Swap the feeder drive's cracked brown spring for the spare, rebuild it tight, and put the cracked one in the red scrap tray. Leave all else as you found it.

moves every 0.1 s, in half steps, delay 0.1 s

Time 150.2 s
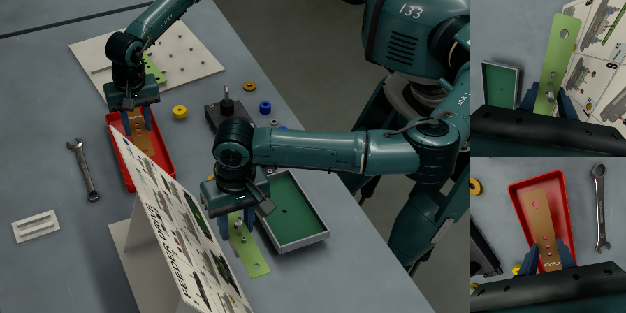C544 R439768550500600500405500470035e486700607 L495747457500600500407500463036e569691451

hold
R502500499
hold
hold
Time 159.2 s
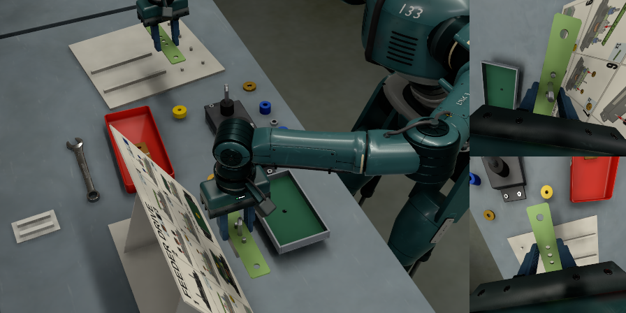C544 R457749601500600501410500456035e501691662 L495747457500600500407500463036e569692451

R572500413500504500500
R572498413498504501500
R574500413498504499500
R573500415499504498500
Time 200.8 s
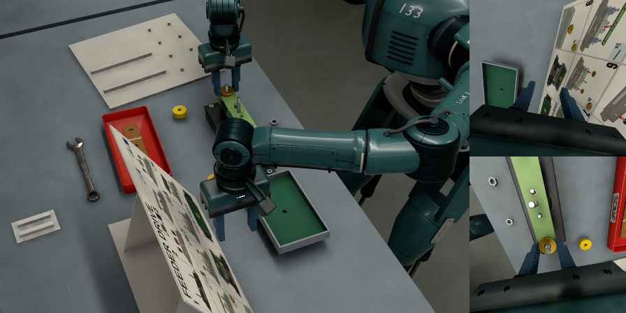C544 R489760575500600500407500464037e493693649 L495746457500600500407500463050e569691451

hold
hold
R500498500
R500480500
R499460498
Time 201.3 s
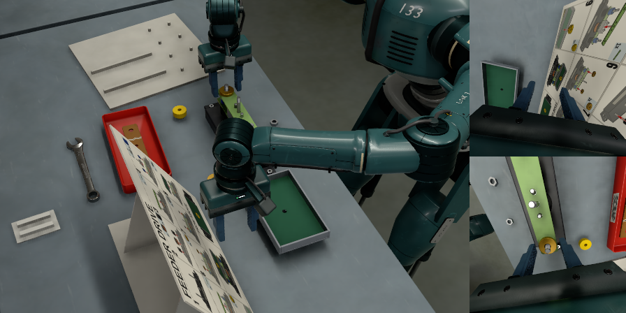C544 R489760575500600500407500464046e493692649 L495746457500600500407500463050e569691451

R498448486
R495450468
R491464436
R487482410e474480414
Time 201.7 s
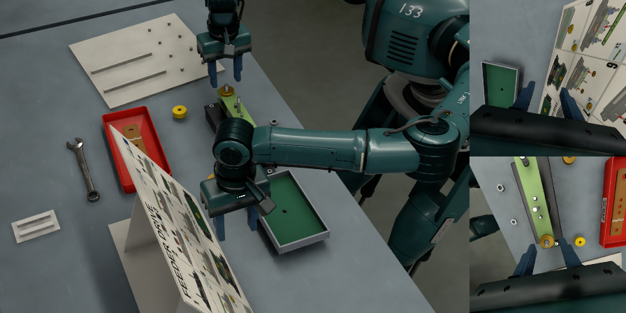C544 R488749571500600500407500464046e491688643 L495746457500600500407500463050e569691451

R485494394e475486397
R483498390e482492391
R486500391
R487502393498500499500
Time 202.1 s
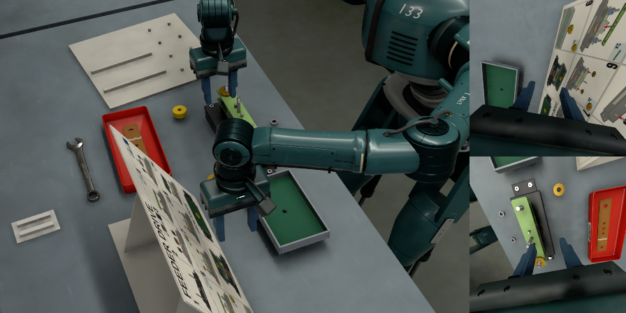C544 R485748549500600501407500464046e487686620 L495747457500600500407500463050e569691451

R486510398
R487520408
R491538436
R493558464
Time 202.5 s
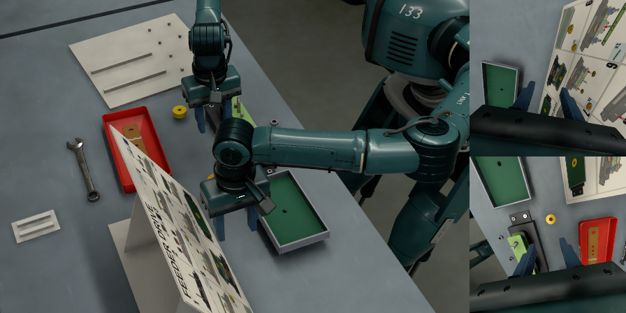C544 R482751528501600500407501464046e488690602 L495746457500600500407500463050e569691451

R496580487
R499592496 L500500500
R500586500
R500572500
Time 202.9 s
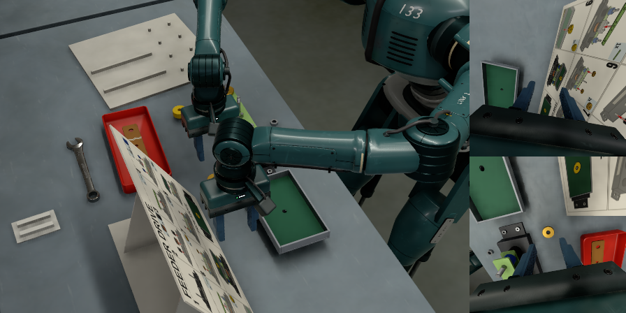C544 R482767525501600500407501464046e488699599 L495746457500600500407500463050e569691451

R500550500
R501532502
hold
R500504500
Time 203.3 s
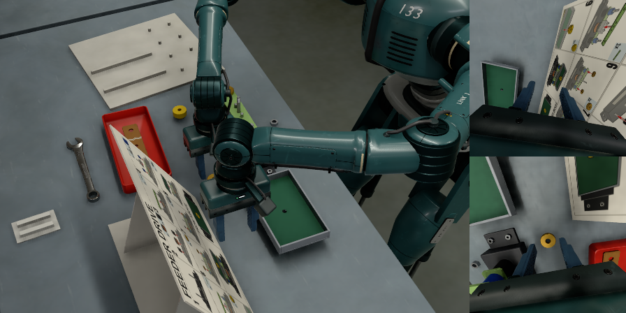C544 R482777525500600500407500463046e488703598 L495746457500600500407500463050e569691451

hold
R500500500
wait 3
R498512501
R498524501
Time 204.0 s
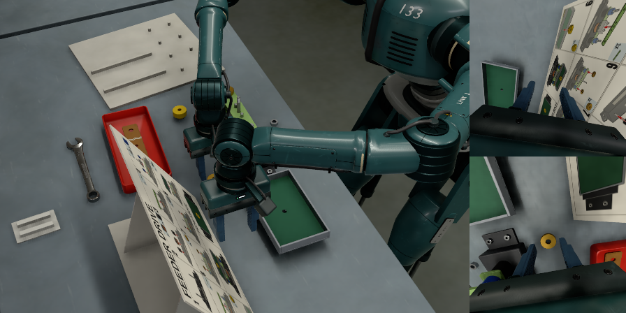C544 R482778525500600500407500464046e488703598 L495746457500600500407500463050e569691451

R501528502
R501520502
R500510500
hold
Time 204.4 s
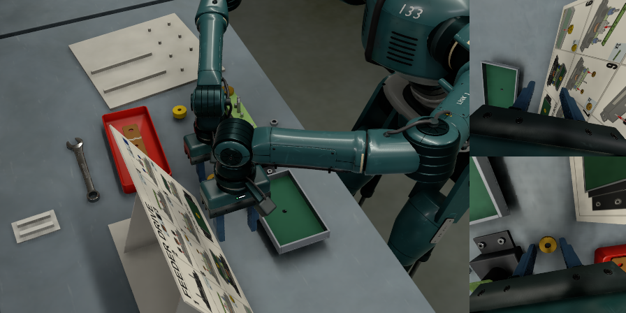C544 R482782526500600500407500464046e488706598 L495746457500600500407500463050e569691451

hold
R500500500500500500460
R500500500500500500460
R500500500500500500460
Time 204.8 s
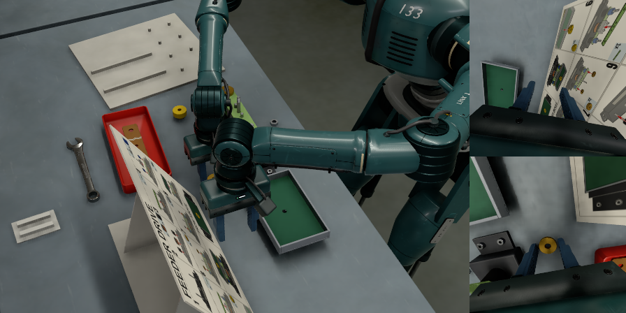C544 R482782526500600500407500464034e488706598 L495746457500600500407500463050e569691451

hold
hold
hold
R500480500
R500456500e497470505
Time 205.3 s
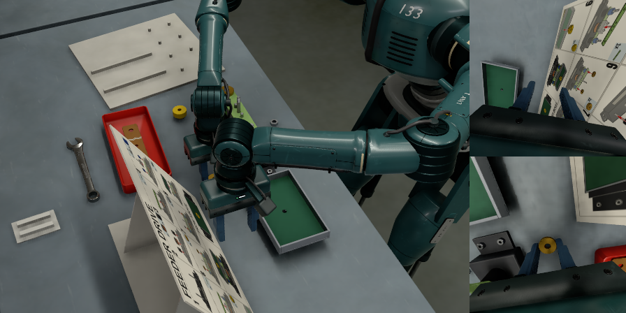C544 R482781526500600500407500463033e488705598 L495747457500600500407500463050e569691451

R500428500
R502412501
R506400506
R514400512
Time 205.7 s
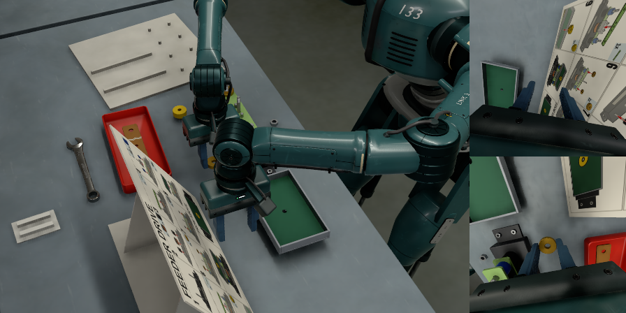C544 R482764526500600499407500464033e488695600 L495746457500600500407500463050e569692451

R529414520
R545436530
R559466543
R567488549
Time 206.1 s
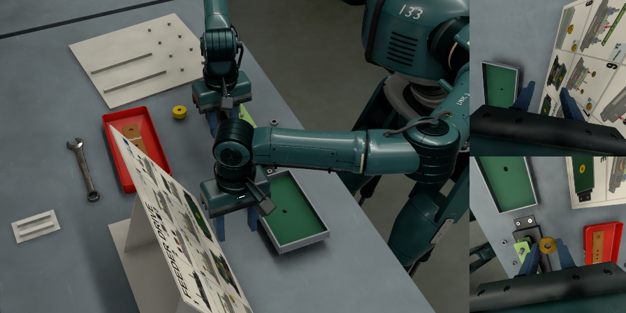C544 R491750532500600499407500464033e487688608 L495746457500600500407500463050e569692451

R561504544502500499500
R550510535e499492523
R532516522
R516518510
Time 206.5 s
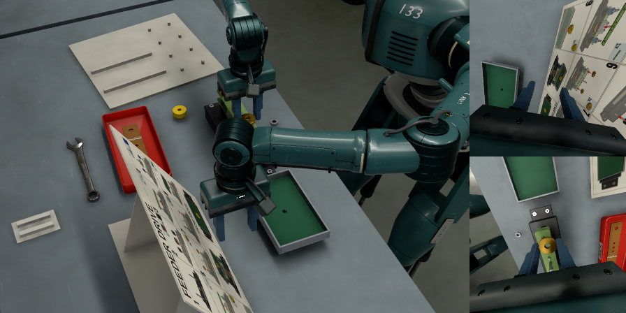C544 R501751540500600500407500464033e487686613 L495746457500600500407500463050e569691451

R506514505
hold
hold
hold
hold
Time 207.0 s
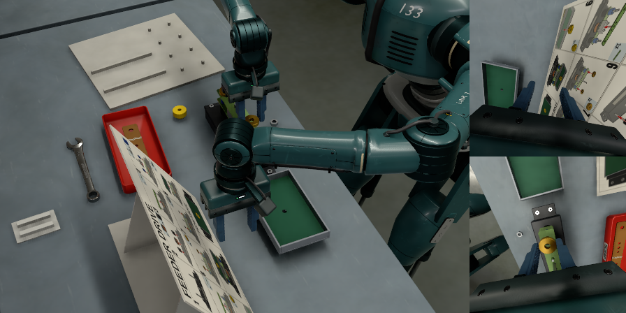C544 R502753540500600500407500464033e487687613 L495747457500600500407500463050e569691451

hold
R500504500
R500520500
R500534500
R500534500
R500524500
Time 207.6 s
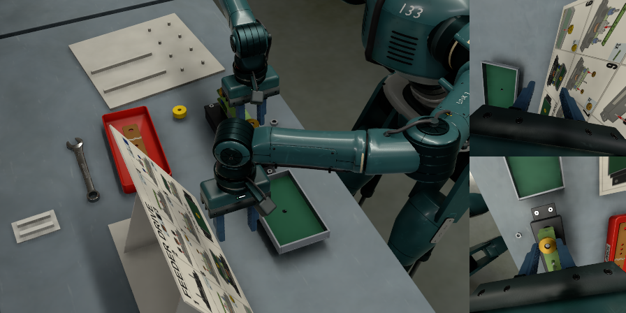C544 R502758540500600500407500464033e486690613 L495746457500600500407500463050e569691451

R500512500
R500504500
hold
hold
R500502500500500500514
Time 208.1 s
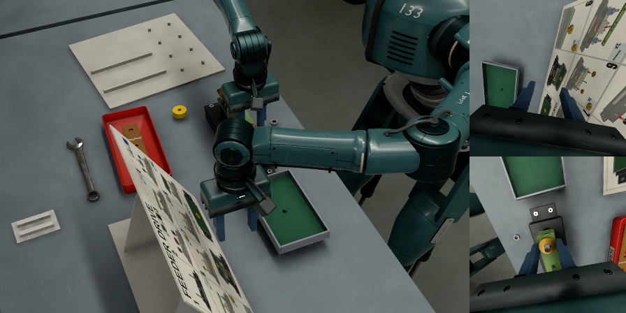C544 R502760540500600500407500464033e486691612 L495746457500600500407500463050e569691451

R500502500500500500513
hold
hold
R500490500
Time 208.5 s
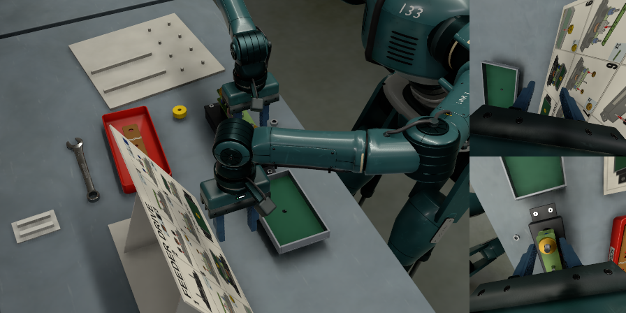C544 R502760541500600500407500464046e486691612 L495746457500600500407500463050e569691451

R500470500
R505458503500500500484
R514456506
R538466514
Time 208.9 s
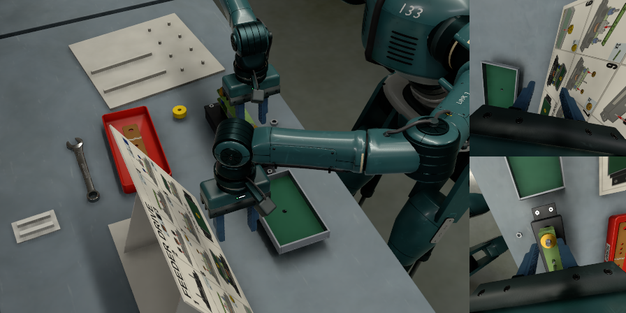C544 R504753541500600500407500464030e487687614 L495746457500600500407500463050e569691451

R566478526
R585492531e503482503
R587506532e503488495
R571524527e501498489
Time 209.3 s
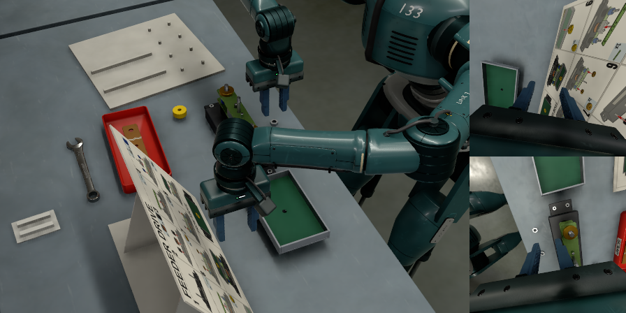C544 R519751547500600500407500464030e487684614 L495746457500600500407500463050e569691451

R544542516e498516486
R521564508500500500500
R509584502
R502588501
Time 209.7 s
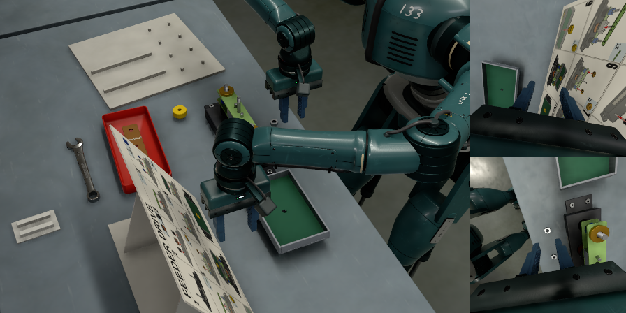C544 R525763549500600500407500464030e487690611 L495746457500600500407500463050e569691451

R500576500
R500558500
R500538500
R500522500
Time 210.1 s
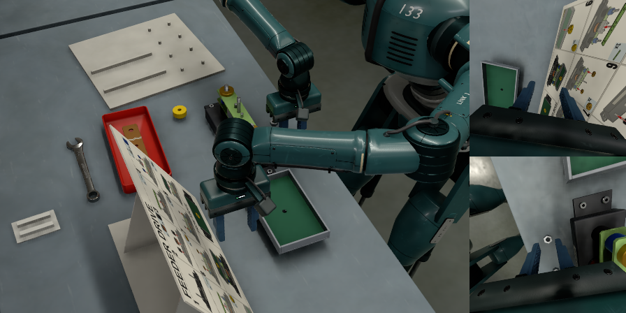C544 R525776549500600500407500464030e486698609 L495746457500600500407500463050e569691451

hold
hold
hold
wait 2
R500512500
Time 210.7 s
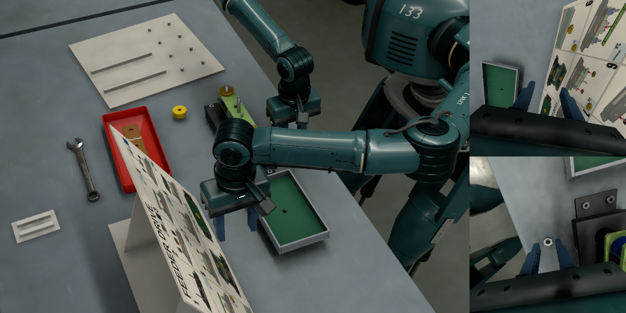C544 R525777549500600500407500463030e486699609 L495746457500600500407500463050e569691451

R498524501
R500526500
R500520500
R500512500
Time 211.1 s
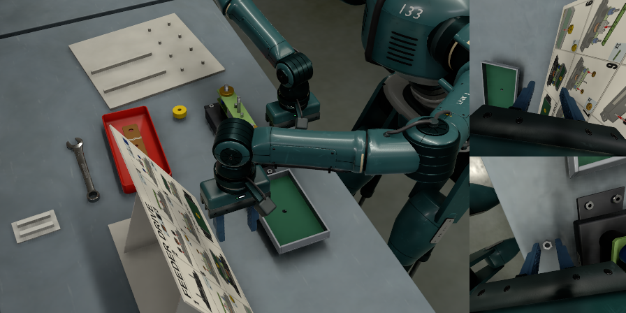C544 R525782549500600500407500463030e486701608 L495746457500600500407500463050e569691451

R500504500
hold
R500500500500500500470
R500500500
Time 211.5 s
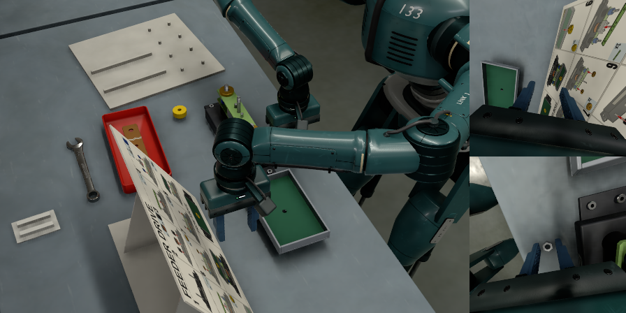C544 R525783549500600500407500463026e486702608 L495746457500600500407500463050e569691451

hold
hold
hold
hold
R500480500e500480500 Le502500499
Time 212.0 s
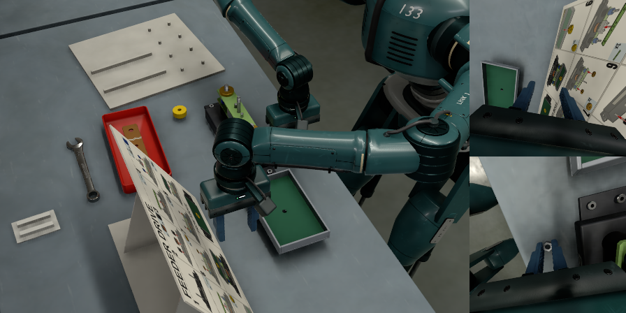C544 R525783549500600500407500463016e486702608 L495746457500600500407500463050e569691451

R500458500500496500500
R500438500500478500500
R498430501500458500500
R498430499500432500500
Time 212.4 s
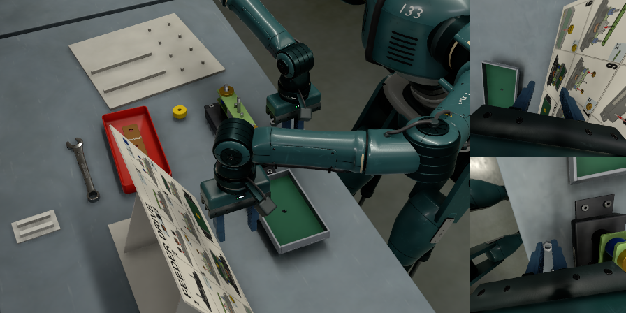C544 R525771549500600500414500450016e486694610 L495746457500600500407500463050e569691451

R496436499500412500500
R491440498500402500500
R488442495500400500500
R481444491500400500500e503474511
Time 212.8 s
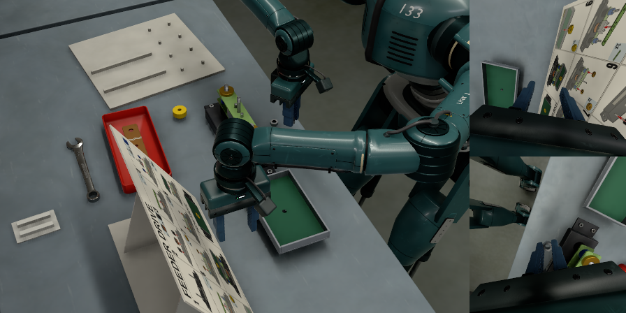C544 R524758549500600500464499407016e487687612 L495746457500600500407500463050e569691451

R471450488500400500500e503478511
R459464483499400498500e501492510
R451480482500398500500
R446492479500398500500
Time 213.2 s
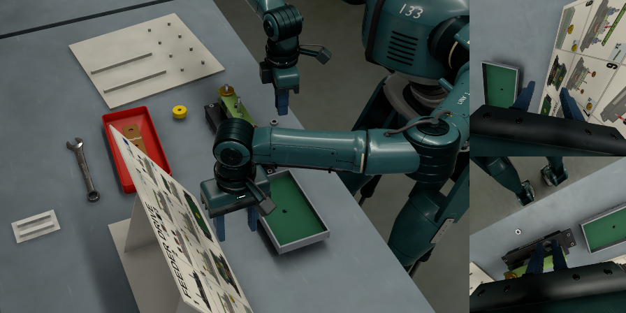C544 R516750546500600500535500406016e487685615 L495746457500600500407500463050e569691451

R445500477498400501500
R446506479498402501500
R451512482498408501500e498514494
R465516488500428500500
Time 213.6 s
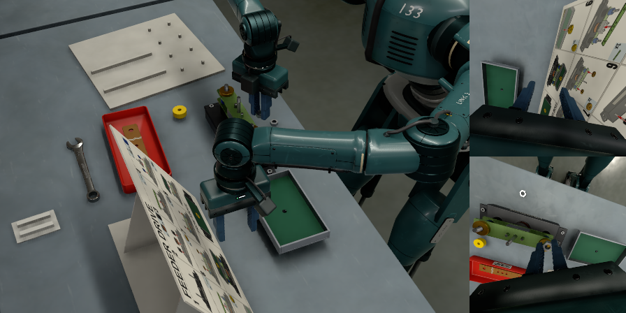C544 R505751541501600500587499451016e486689614 L495747457500600500407500463050e569691451

R483518493501452502500
R495512497499476502500
hold
R500500500500498500500
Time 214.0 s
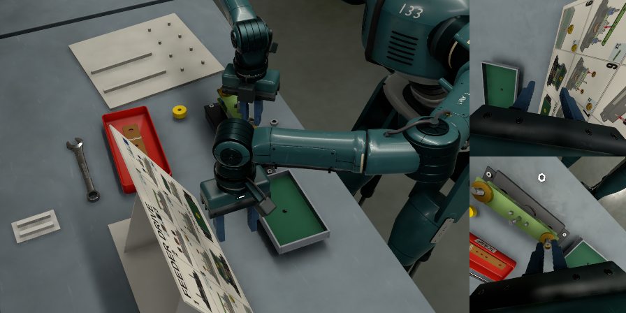C544 R502753540500600500596500472016e486691614 L495746457500600500407500463050e569691451

hold
hold
hold
R500508500
R500516500
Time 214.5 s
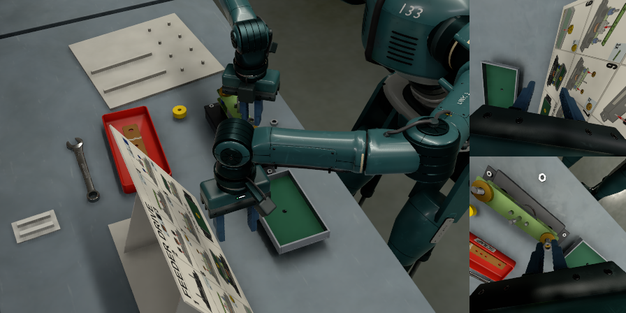C544 R502753540500600500596500472016e486691613 L495746457500600500407500463050e569691451

R500520500
R500516500
R501510502
hold
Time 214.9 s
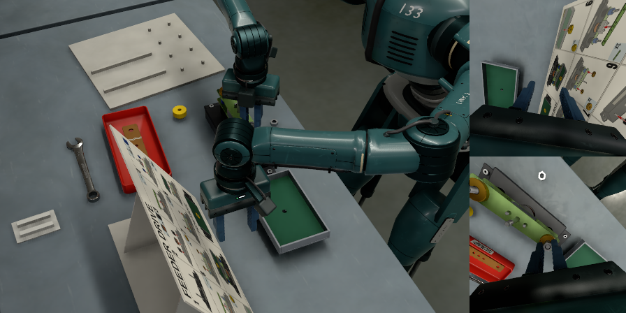C544 R502757540500600500596500472016e486692613 L495746457500600500407500463050e569691451

hold
R500504500500550500500
R500504500500600500500
R500504500502622499500e501492498
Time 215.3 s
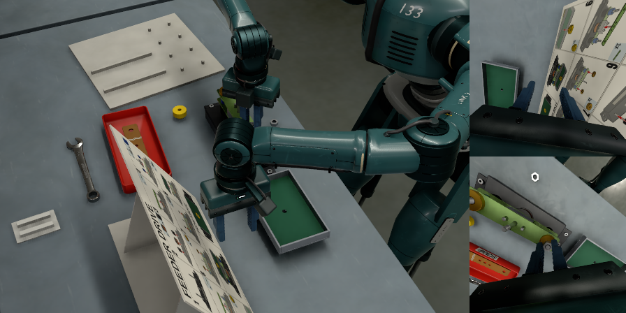C544 R502757540500600500581500442016e486692613 L495746457500600500407500463050e569691451

R500504500502624499500
R500504500502624499500
R500504500500624500500
R500504500502624499500e501490498
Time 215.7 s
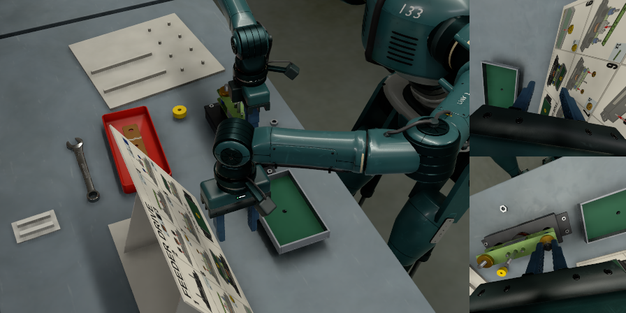C544 R502757540500600500506500400016e486691613 L495746457500600500407500463050e569691451

R500504500502624499500
R500502500502624499500
R500502500502624499500
R500502500502624499500
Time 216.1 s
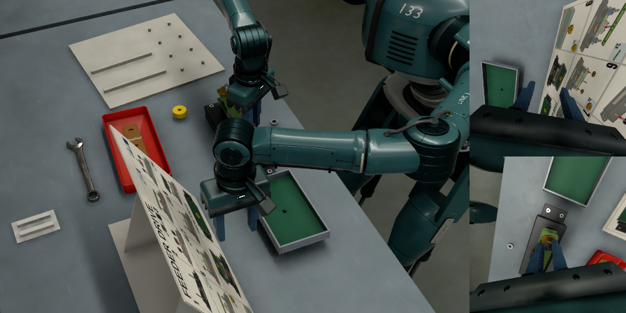C544 R502757540500600500426500433016e486689613 L495746457500600500407500463050e569691451

R501502502502624499500e502488499
R501502502502624499500
R501502502502624499500
R501502502502622499500
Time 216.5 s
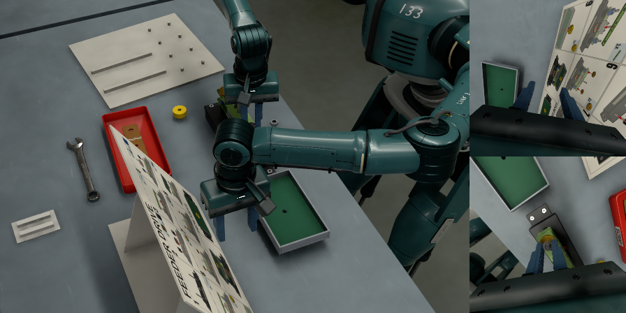C544 R502757540500600499401500516016e487687613 L495747457500600500407500463050e569691451

R501502502504622499500
R501502502504622499500e503488495
R501502502502624499500
R500502500502624499500
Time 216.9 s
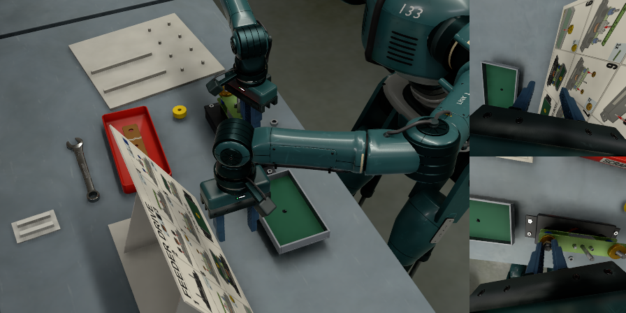C544 R502757540500600499450500587016e487685612 L495747457500600500407500463050e569691451

R500502500502622499500e504484493
R502502499502622499500
R502502499502620499500
R502502499502608499500
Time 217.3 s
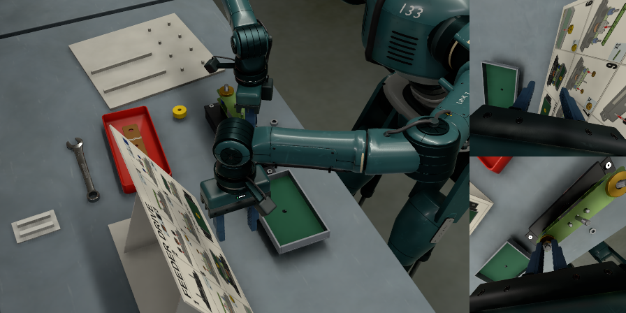C544 R502757540500600499536501593016e488682612 L495746457500600500407500463050e569691451

R502502499502586499500
R502502499502554499500
R502502499502526499515
R502502499501508498510
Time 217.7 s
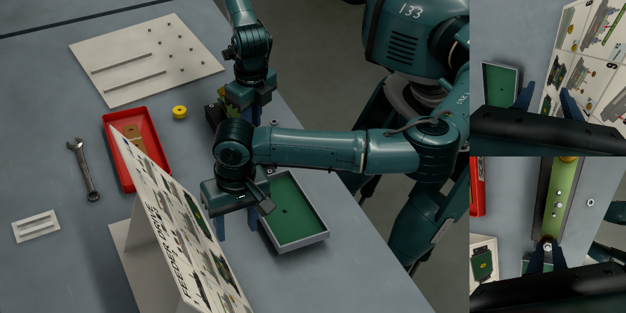C544 R502757540500600500572500570021e488681611 L495746457500600500407500463050e569691451

hold
R498498501500500500500
R498498501500492500500
R500500500498452501500
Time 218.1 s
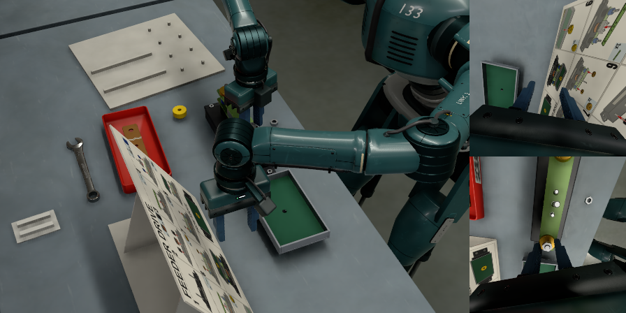C544 R502757540500600500571500570026e488681611 L495746457500600500407500463050e569691451

R500500500498408501500e499506502
R500500500498384501500
R500500500500380500500
R500500500500380500500
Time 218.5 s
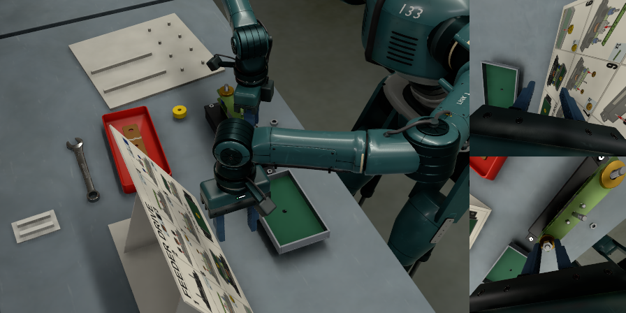C544 R502757540500600500504500600026e488683612 L495746457500600500407500463050e569691451

R500500500498380501500
R500500500498380501500e498510501
R500500500498380501500
R500500500499378498500
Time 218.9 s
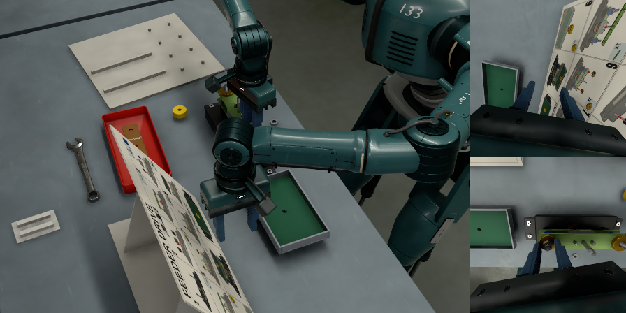C544 R502757540500600500426500567026e487686612 L495746457500600500407500463050e569691451

R500500500499380498500e499506502
R498500501498380501500
R500500500498380501500
R500500500498380501500
